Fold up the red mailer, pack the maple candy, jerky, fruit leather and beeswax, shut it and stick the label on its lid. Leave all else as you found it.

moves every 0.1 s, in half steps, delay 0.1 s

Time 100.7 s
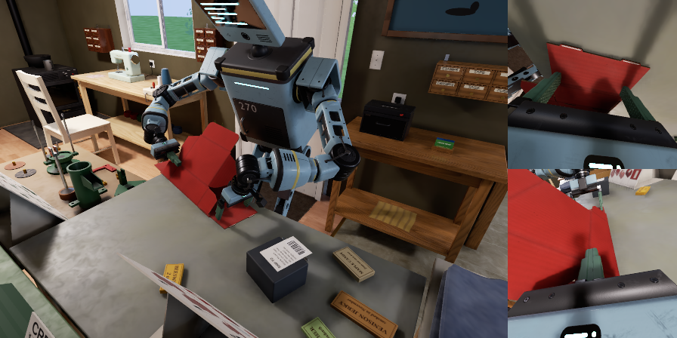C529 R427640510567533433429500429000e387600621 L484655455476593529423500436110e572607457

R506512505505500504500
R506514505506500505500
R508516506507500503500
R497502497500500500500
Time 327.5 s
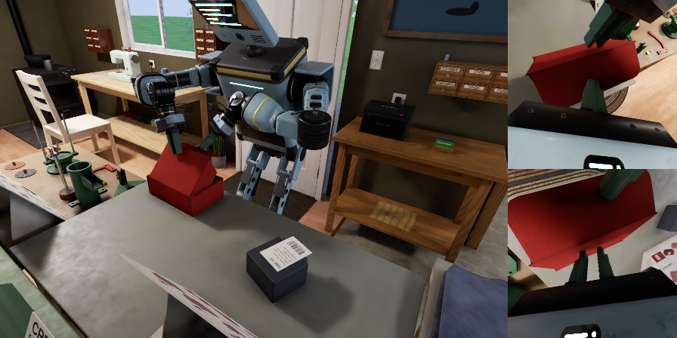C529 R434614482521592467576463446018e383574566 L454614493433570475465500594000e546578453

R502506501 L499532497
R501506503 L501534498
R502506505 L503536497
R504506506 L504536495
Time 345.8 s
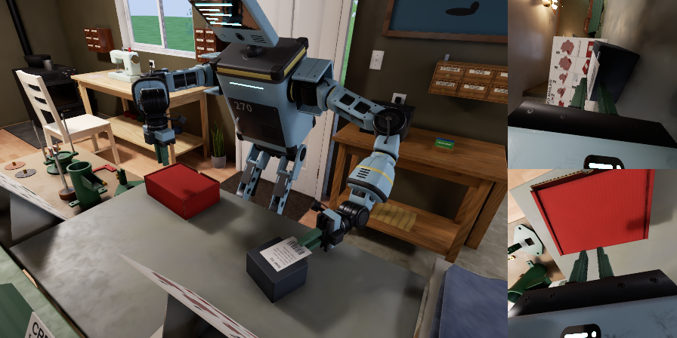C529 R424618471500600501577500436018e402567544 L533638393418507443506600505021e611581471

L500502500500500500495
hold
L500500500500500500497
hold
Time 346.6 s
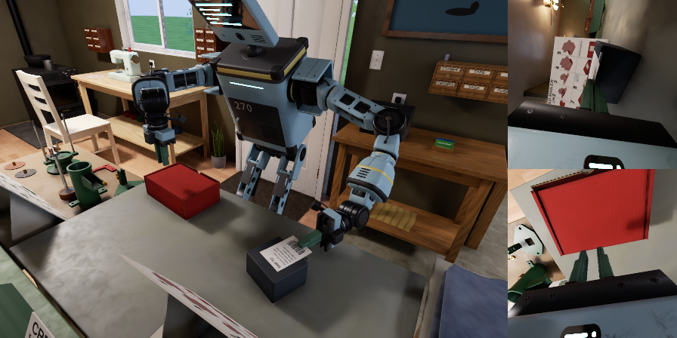C529 R424618471500600500577500436018e402567544 L533637393418506443505600504000e611581471

hold
L501504503503500497500
L501500503504500495500
L503496503504500495500
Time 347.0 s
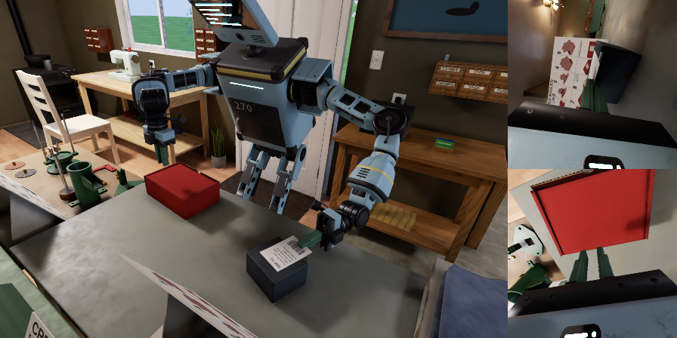C529 R424618471500600501577500436018e402568544 L533637393418507443506600505000e611581471

L505492504502500496500
L505490504502500496500
L503488503
L504490502
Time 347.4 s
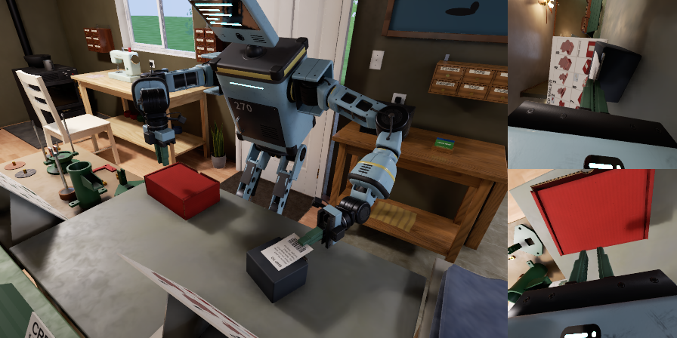C529 R424618471500600500577500436018e402568544 L533635394419510443508599506000e613580472

L502490501
L502488501
L504488502
L504490502499500502500
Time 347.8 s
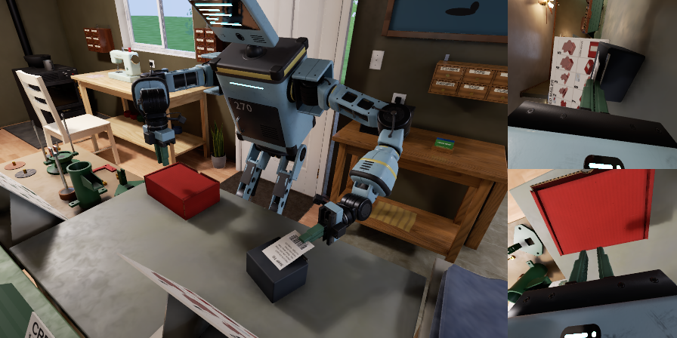C529 R424618471500600500577500436018e402567544 L534633394419510443508599506000e614578473

L504490502
L502490501499500502500
hold
L499498502
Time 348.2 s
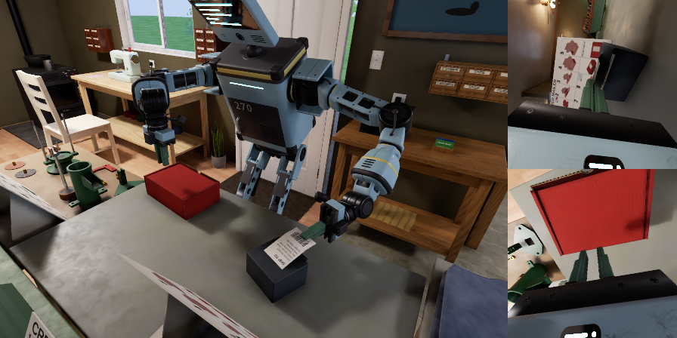C529 R424618471500600500577500436018e402567544 L534631394419509443507600506000e615577474

hold
hold
L502478505499500502500
L501456512
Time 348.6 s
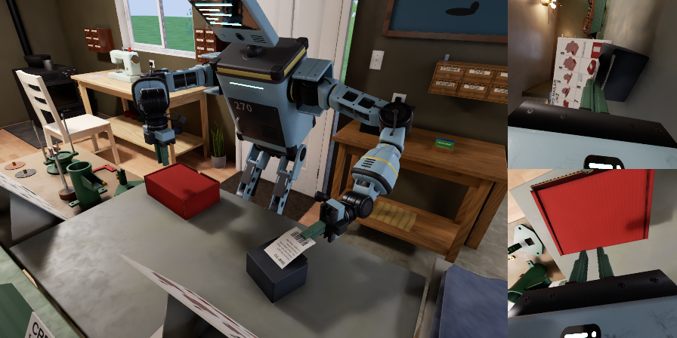C529 R424618471500600501577500436018e402567544 L534630395419509443507600506000e616577474

L494444519
L481444529497498501500
L466456537497496501500
L451474546500494500500
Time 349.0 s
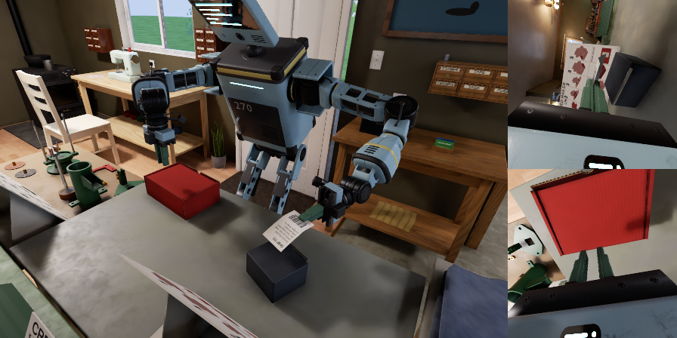C529 R424618471500600500577500436018e402567544 L532619400419507441506600504000e621573479

L443482553502494501500
L440482556500494500500
L439486554500494500500
L439490549500494500500
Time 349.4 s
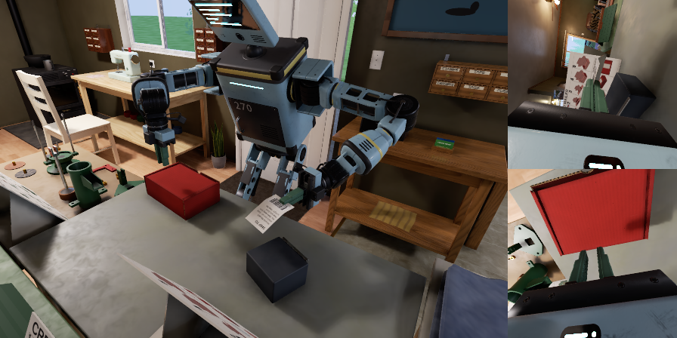C529 R424618471500600501577500436018e402568544 L519614412422507438505600505000e621573479

L439494549500494500500
L438498551500494500500e466512467
L432500553500496500500
L430498554498496499500
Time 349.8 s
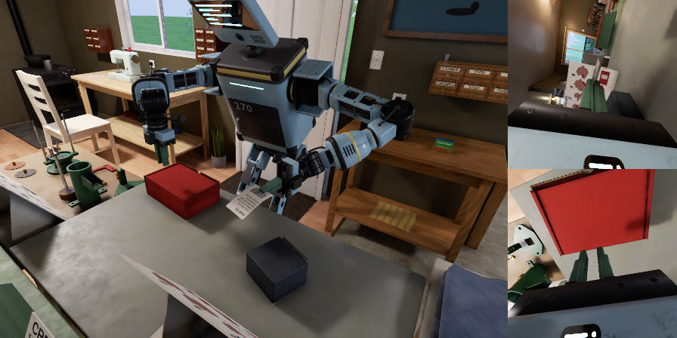C529 R424618471500600501577500436018e401568544 L505613423425507434505600506000e616575474

L432502555501494498500
L436502550501494498500
L452500540500496500500
L468500527
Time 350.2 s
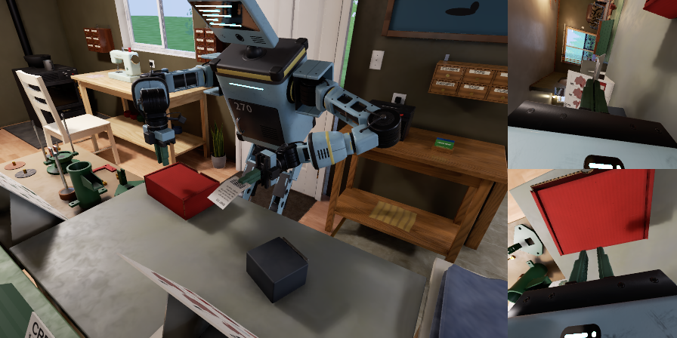C529 R424618471500600501577500436018e401568544 L491613434427508432506600506000e603580465

L485500513
L496500505
hold
hold
L485500515500498500500
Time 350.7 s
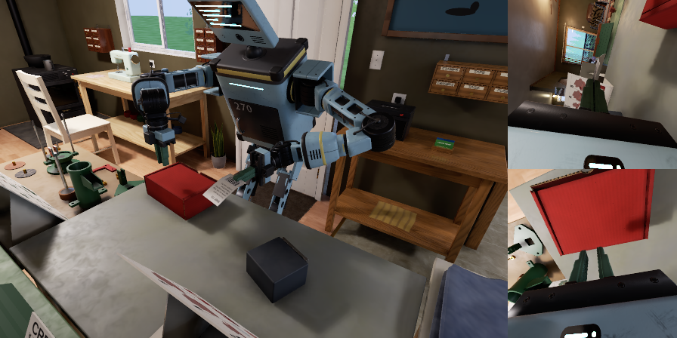C529 R424618471500600501577500436018e401568544 L488613437428508431506600506000e599582463

L466498531500496500500
L451500546501496498500e433518474
L442502555501496498500
L439504558500496500500
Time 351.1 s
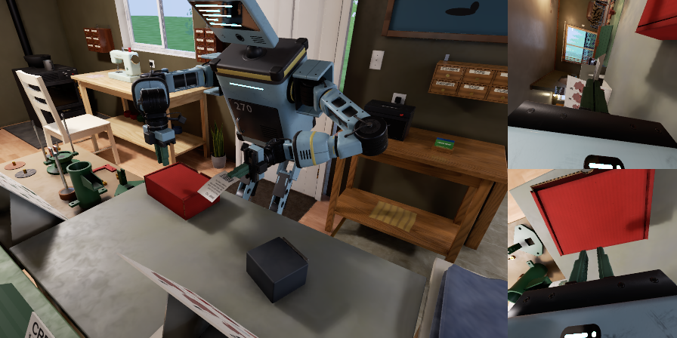C529 R424618471500600501577500436018e401568544 L482613443429509430506600506000e590585459

L439508558503496499500e404534485
L437506557501496498500
L437508557500496500500
L440510556500496500500e403536507
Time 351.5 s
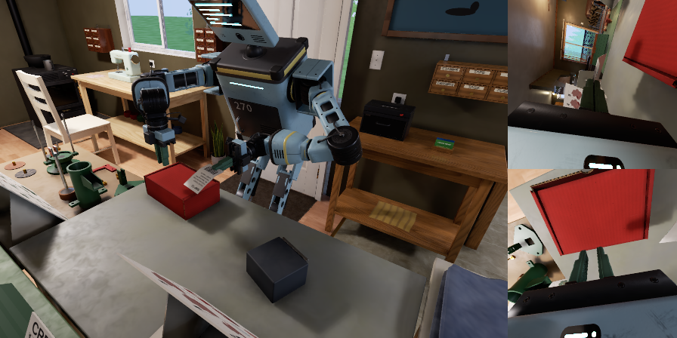C529 R424618471500600500577500436018e402567544 L468614456431510428507600507000e569593456

L442506557
L442506555500498500500
L442508555e411526524
L441506559501498498500
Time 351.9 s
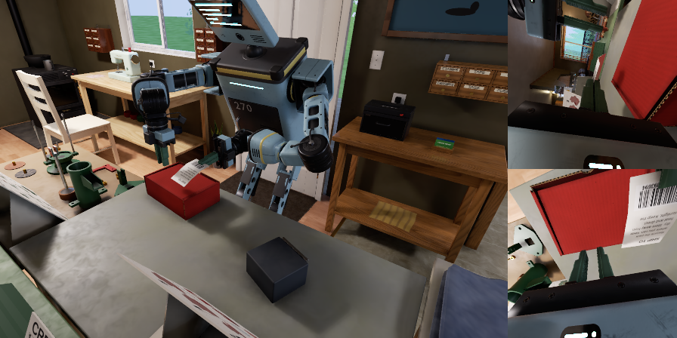C529 R424618471500600501577500436018e402568544 L455616468433510426506600507000e549601459

L440506561
L443512558502498501500e423522540
L451520550
L471526531
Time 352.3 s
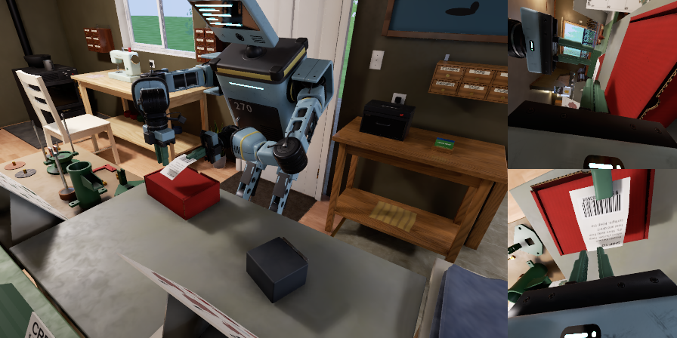C529 R424618471500600501577500436018e401568544 L442618481434510425507599508000e530606466

L491528511
L499518502
hold
hold
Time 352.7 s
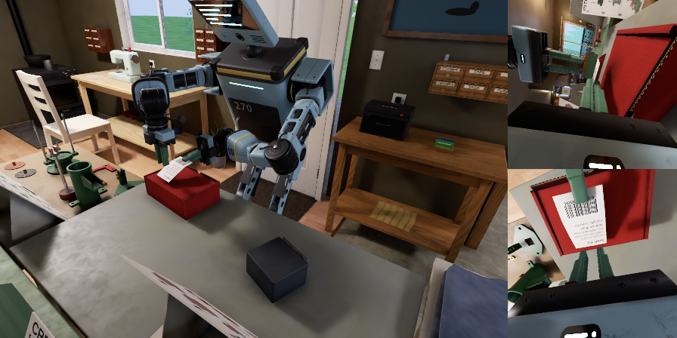C529 R424618471500600501577500436018e402568544 L438623485435510425506599508000e526609471

L500500500
R500502500 L502504501
R500506500 L504508502498498499500
R502508501 L504512502498496499500
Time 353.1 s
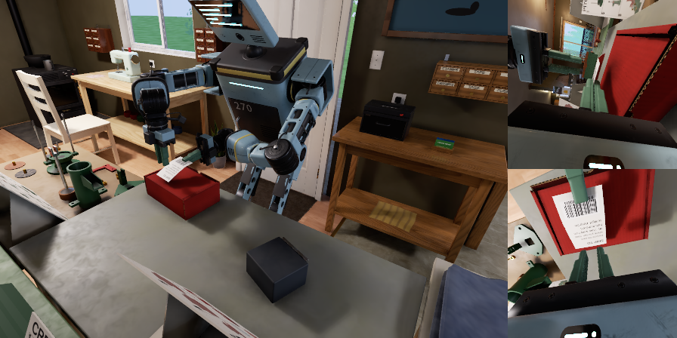C529 R424618471500600500577500436018e401568544 L438623485434510425506599508000e526609471

R502510501 L501512503
R501510503 L501510503
R501510503 L500510500
R501512503 L500510500
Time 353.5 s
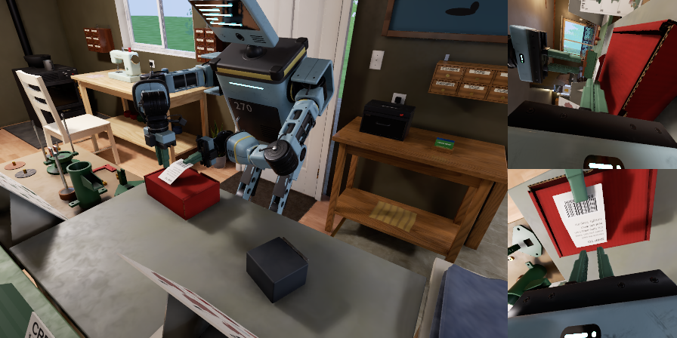C529 R425620471500600500577500436018e401569544 L439626486436510424507599508000e526611472

R501512503500502500500 L500510500
R499512502 L502508501503500499500
R499510502 L501508503
R501510503 L501508503501500498500
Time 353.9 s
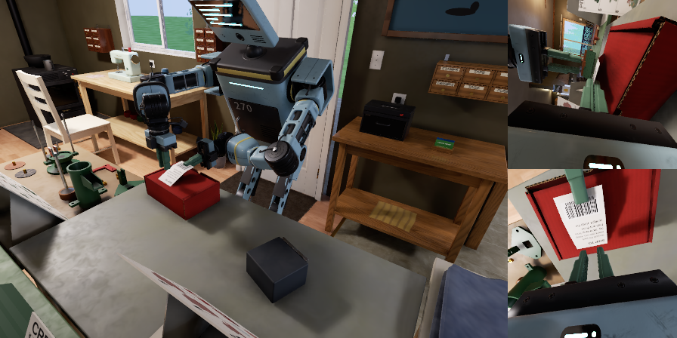C529 R425622471500600500576500435018e401570545 L439628486436511424507599508000e526612472

R502512501 L501506503503500497500
R502512501 L501506503504500495500
R501510503 L502506501504500495500
R501510503 L502508501506500496500e498496499
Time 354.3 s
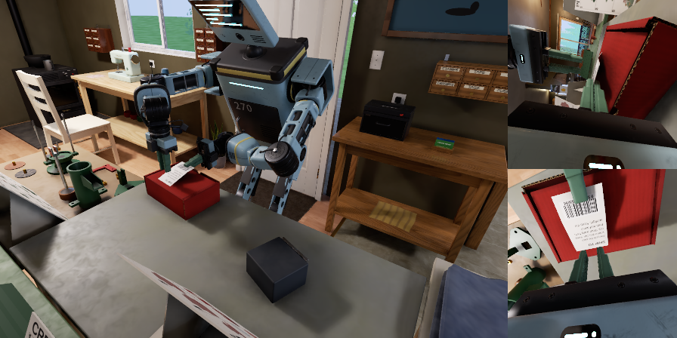C529 R425625472500600500576500435018e401572545 L439629486436514424509599511000e526612473

R501512503 L502506501506500496500
R501512503 L502506501504500495500
R499512502 L502506501504500495500
R500510500e500496500 L499506502506500496500
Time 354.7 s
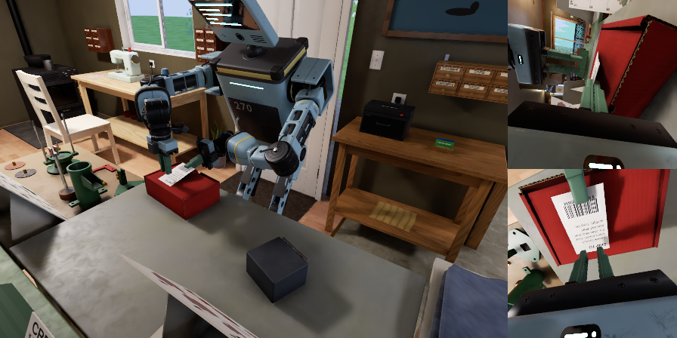C529 R425627472500600500576500435018e400573545 L439631487437519425512598514000e526612472

R502510501499502502500 L500504500
R504508502 L500504500503500497500
R504512502 L502504501504500495500
R500510500 L500502500
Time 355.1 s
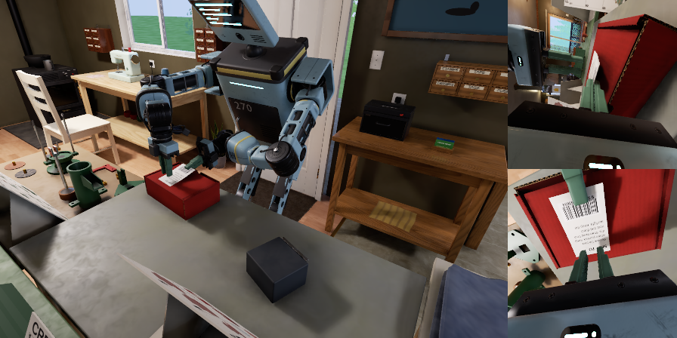C529 R426630473499600500575501434018e400573545 L439632487437523426515597518000e527612472

R500510500 L500502500503500499500
R500508500
hold
hold
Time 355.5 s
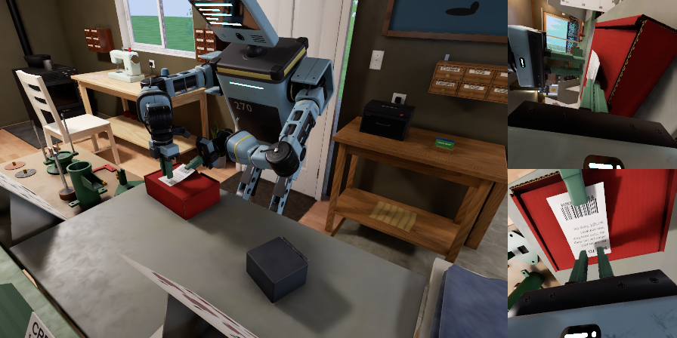C529 R426632473499600500575501434018e400574545 L439632487438525426516597520000e527612472

hold
R500508500
R500516500
R500516500
R499512502
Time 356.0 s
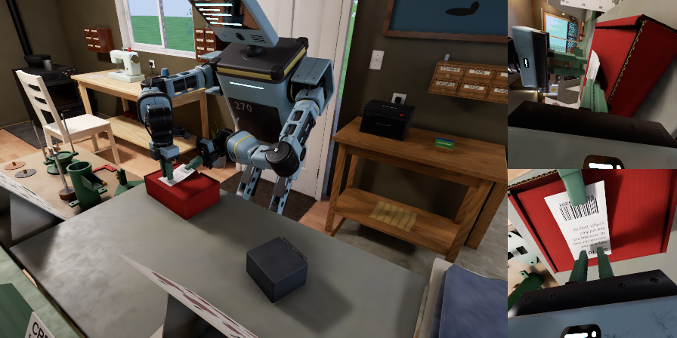C529 R426634473499600500575501434018e401575545 L439632487438525426516597520000e527612472

hold
hold
hold
hold
hold
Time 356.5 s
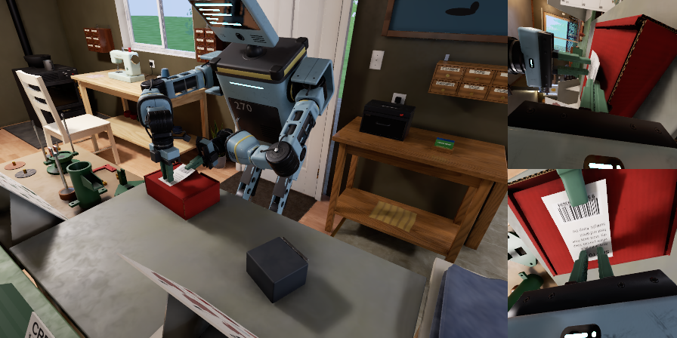C529 R426635473499600500575501434018e400576546 L439632487438525426516597520000e527612472

R500502500
R500504500
R500506500
R500506500
R500506500
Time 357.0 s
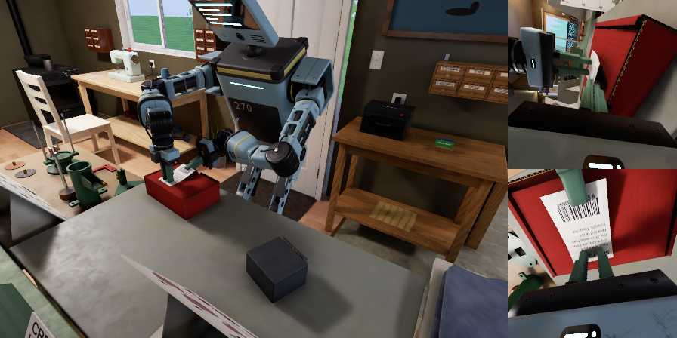C529 R426636473499600500575501434018e401576546 L439632487438525426516597520000e527612472

R500508500
hold
hold
hold
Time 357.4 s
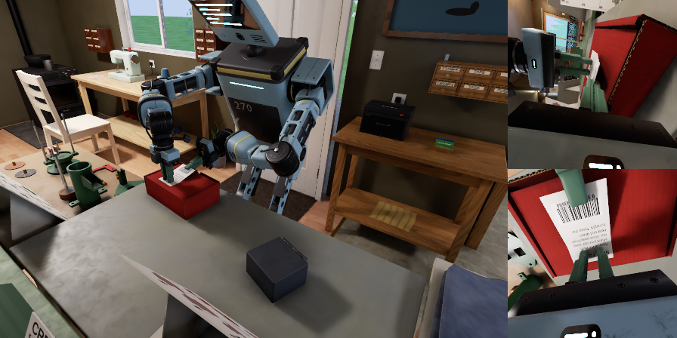C529 R426636473499600500575501434019e401577546 L439632487438525426516597520000e527612472

L500498500500500500509
L500496500
L500494500
L500496500
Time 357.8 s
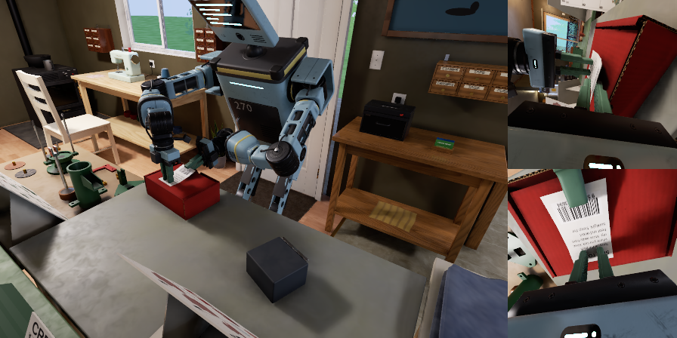C529 R426636473499600500575500434018e401577546 L439632487438525426516597520009e527612472

L505498504
L509498510
L514496517
L519494522
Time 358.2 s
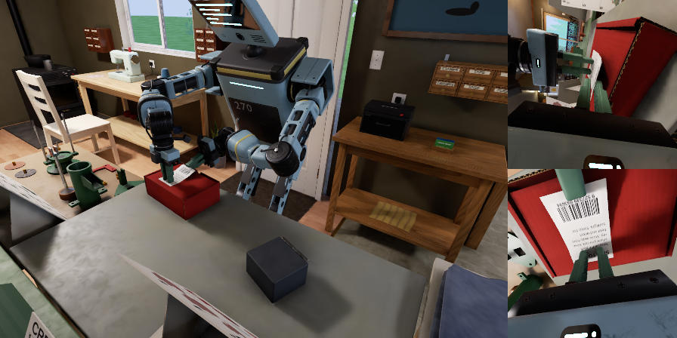C529 R426636473499600500575500434018e401577546 L441631489438525426516597520009e527612472

L522492525
L526488529e493504506
L537484534
L546482534e515530515
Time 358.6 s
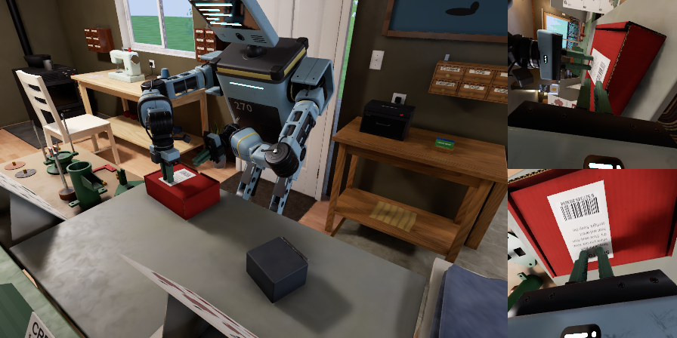C529 R426636473499600500575500434018e401577546 L447629495437525426516597520009e526614474

L543484526e528542521
L535490516e524534520
L519494506
hold
